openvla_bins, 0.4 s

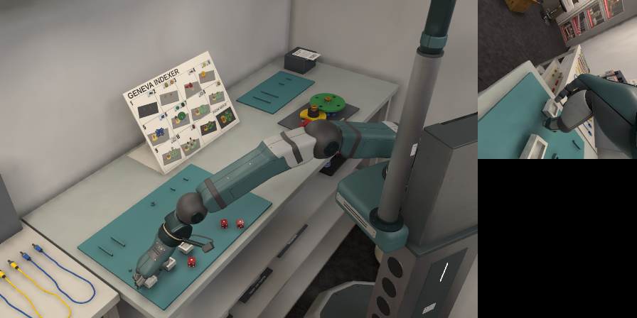R -229 303 1146, -27 61 75, -66 45 -60, 26, tips 15 18 125, 15 75 125, 6 43 74. Base. Camera 960, -1 -80 -60

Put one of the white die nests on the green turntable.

128 128 128 128 128 128 27 128 138 128 128 118 128 128 128 128 128 128 128
